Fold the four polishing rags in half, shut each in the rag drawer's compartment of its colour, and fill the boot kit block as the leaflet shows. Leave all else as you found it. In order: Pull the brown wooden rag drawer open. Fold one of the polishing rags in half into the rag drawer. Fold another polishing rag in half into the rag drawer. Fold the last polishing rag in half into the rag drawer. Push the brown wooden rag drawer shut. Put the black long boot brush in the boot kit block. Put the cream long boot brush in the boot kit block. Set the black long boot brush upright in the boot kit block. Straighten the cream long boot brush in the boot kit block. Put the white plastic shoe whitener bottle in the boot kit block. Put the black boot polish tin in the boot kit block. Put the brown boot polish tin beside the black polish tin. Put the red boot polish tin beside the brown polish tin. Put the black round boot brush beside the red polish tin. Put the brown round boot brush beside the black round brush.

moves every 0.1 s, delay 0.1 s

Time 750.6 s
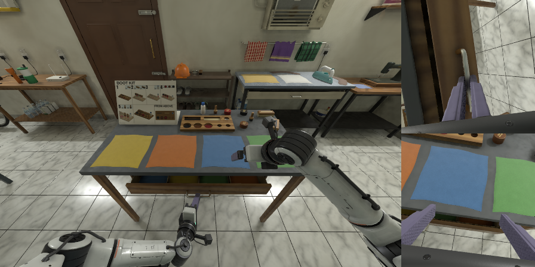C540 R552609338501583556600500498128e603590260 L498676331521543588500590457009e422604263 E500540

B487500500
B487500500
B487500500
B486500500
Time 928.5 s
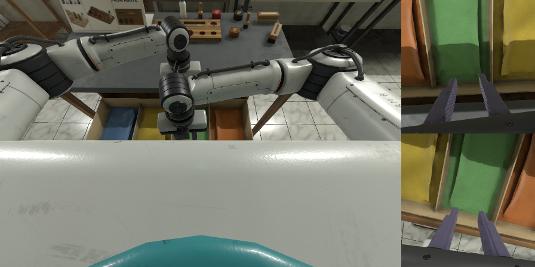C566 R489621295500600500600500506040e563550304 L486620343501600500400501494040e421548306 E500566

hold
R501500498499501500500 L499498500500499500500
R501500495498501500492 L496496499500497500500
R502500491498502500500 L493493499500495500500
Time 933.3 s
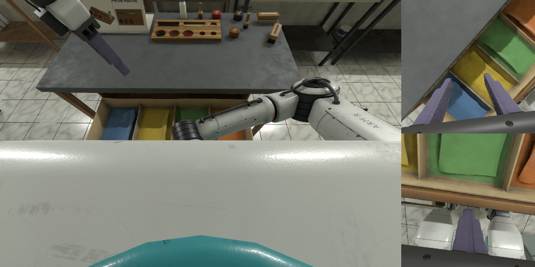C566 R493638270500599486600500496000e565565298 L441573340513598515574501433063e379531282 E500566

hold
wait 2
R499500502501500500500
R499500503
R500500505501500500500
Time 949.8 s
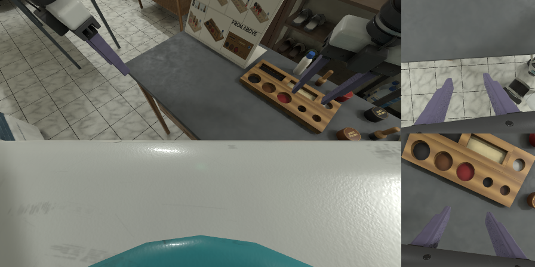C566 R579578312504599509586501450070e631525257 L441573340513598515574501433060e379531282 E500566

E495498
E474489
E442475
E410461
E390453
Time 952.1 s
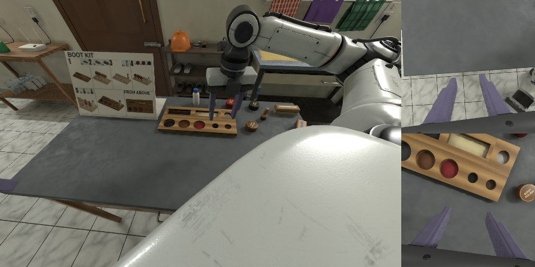C548 R525584342498600507600501507070e601533323 L385579285501595530600500496044e378539194 E460549

R543504505498509500500 L494501535509500500500
R543504506498509499495 L493502535510500500494
R543503506497509499500 L493501535510501500500
R543503506497509499500 L493501535510501500494
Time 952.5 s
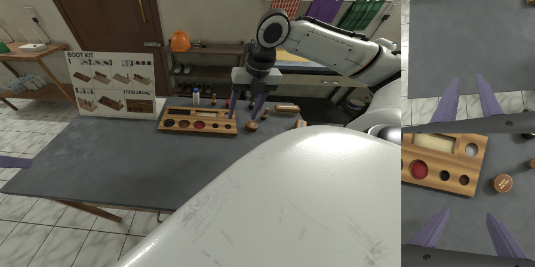C548 R544586344499600504600502493073e613536309 L383580300503590543600499495032e379542200 E460549

R544504505498509499505e518507473 L494501536510501500500e502504513
R544504505499509499500e516508472 L495502535510501500495
R543505505499509499500e514506473 L495501535510501500500
R543506504499509499500 L496501536510500500495
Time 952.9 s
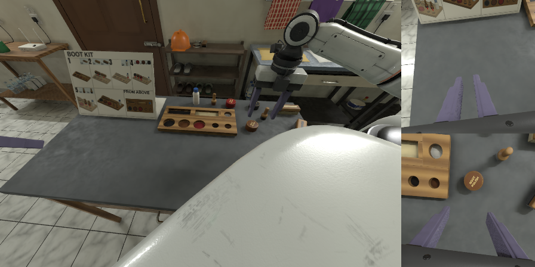C548 R564587346499600501598501479072e620538297 L381580316505583555600499493021e380543207 E460549

R543508504499509499500 L497503537510500500500
R542509503499509500500e510496475 L497503537511501500495
R542508503500508500500 L497502537511501500500
R543507503501508499500 L497501536510501500497
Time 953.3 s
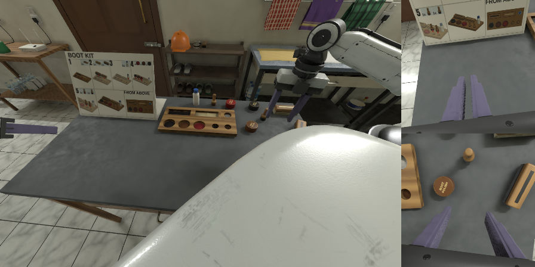C548 R583591347499600499594501466068e624538285 L379581332506574567600500491011e383548215 E460549

R543508503501509499503 L498501536510501499500
R542509503500509499500 L498501537511500499500
R538508502500508500500 L497501534510500500500
R534507502500507500497 L497501529508500500493
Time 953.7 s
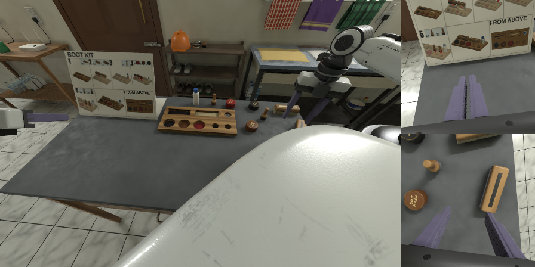C548 R601594348499600499589500454071e626537277 L379582349508563577599499490007e388552225 E460549

R528505502500506499500e501503493 L498501523507500500500
R523504502500505499500 L498501518506500500500
R515503502 L498501513504500500500
R510502501501502499500 L499501508502500500500
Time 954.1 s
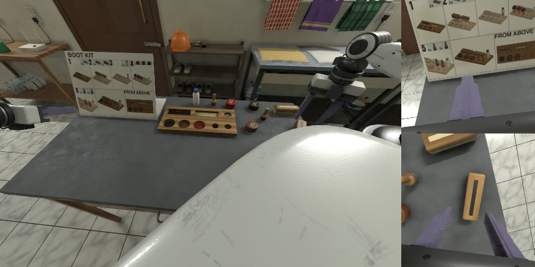C548 R613597349499600499585500447066e626538276 L378583358509555583599500489000e393554231 E460549

L500501504
R501500500500500500500 L500500501501500500500
hold
hold
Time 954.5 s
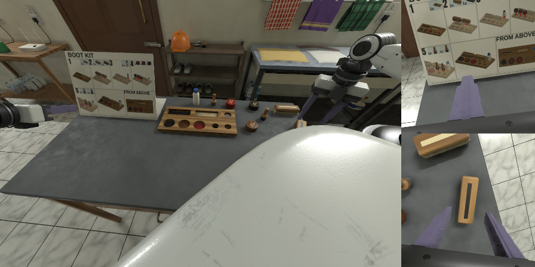C548 R615597349499600500584500446066e626538275 L378583360509554584599500489000e393555232 E460549

R501505502500500500497
R501511504500499500493
R501518506500498500500
R501523507500498499492
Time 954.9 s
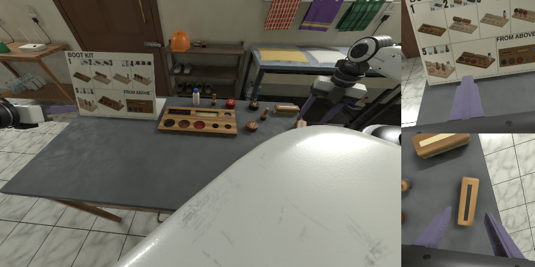C548 R615601350499600500585500447059e626538276 L378583360509554584599500489000e393555232 E460549

R501526505500498500500
R501526503
R500521502e499505502
R499514501e500505500
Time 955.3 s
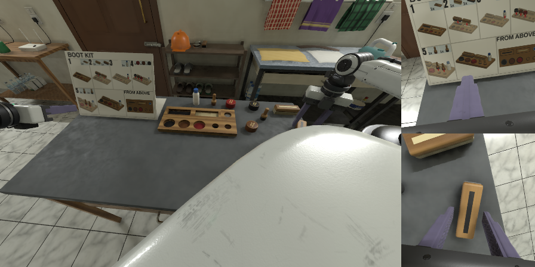C548 R616612352499600499586500449057e626540278 L378583360509554584599500489000e393554232 E460549

R499507501
R500502500500500499503 L500501500
hold
hold
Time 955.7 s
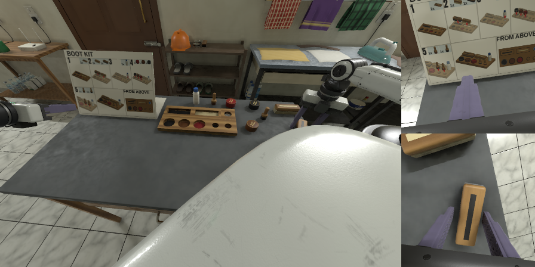C548 R615613352500600500586500449057e626539278 L378582360509554584599500489000e393554232 E460549

hold
R500500500500500500496
hold
hold
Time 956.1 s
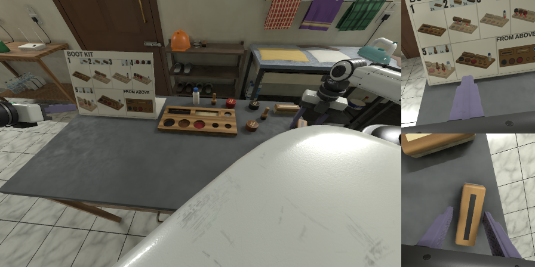C548 R615614352500600499586500449060e626539278 L378582360509554584599500489000e393554232 E460549

R500500500500500500460
R500500500500500500460
R500500500500500500461
hold
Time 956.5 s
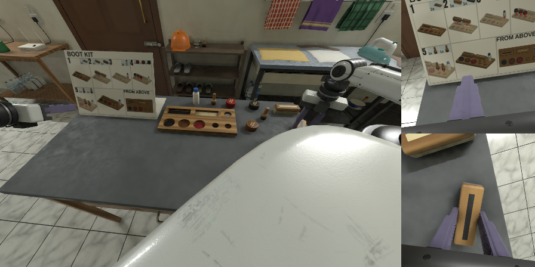C548 R615614352500600500586500449039e626539278 L378582360509554584599500489000e393554232 E460549

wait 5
R500496500
R499492499
R496488499
R493485499500501501500
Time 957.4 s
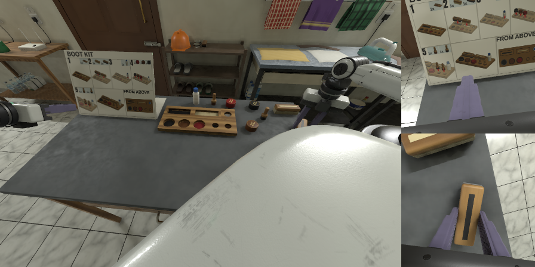C548 R615610352500600500586500449039e626539278 L378582360509554584599500489000e393554232 E460549

R487483499500503501500
R481482499500505500500
R474483499500506500500
R468485500500507500500
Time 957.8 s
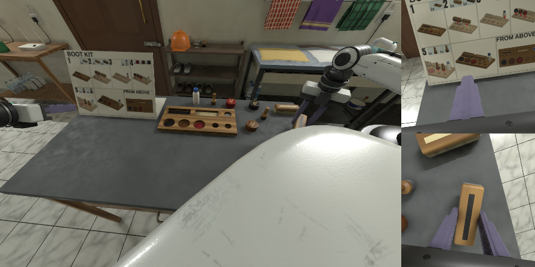C548 R607603352500600500582500443039e626538279 L378582360509554584599500489000e393554232 E460549

R463489500499509500500e497502512
R460493500499510501500e496503516
R459495501500511501500
R458496502500511500500
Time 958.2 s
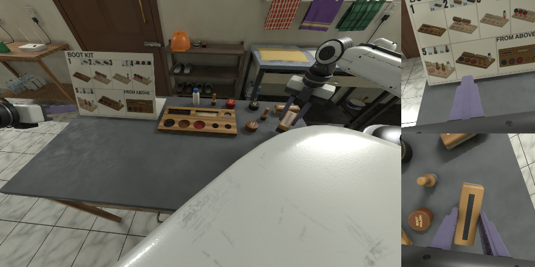C548 R590599352500600500573500431039e624538286 L378582360509554584599500489000e393554232 E460549

R458496504500511500500
R458497506500511501500
R458497507500511501500
R458498508500511501500
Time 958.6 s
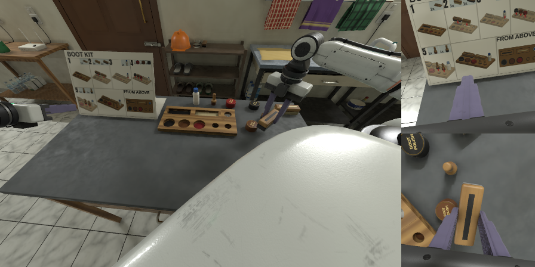C548 R571598355500600500560500420039e619537298 L378582360509554584599500489000e393554232 E460549

R459499510500511501500
R459499511500511500500
R459499510500511500500
R459499509501511500500
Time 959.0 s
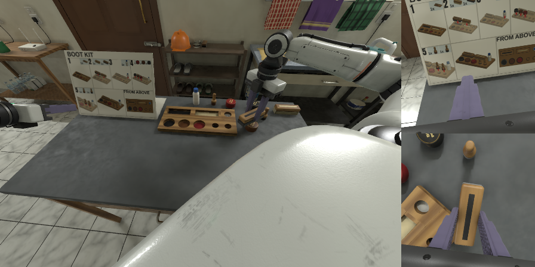C548 R553598360500600499545499411039e610536313 L378582360509554584599500489000e393554232 E460549

R459498509501511501500
R459498510500511501500e473495526
R459499510500511500500e471494525 Le500497500
R459499509501511500500e469495523
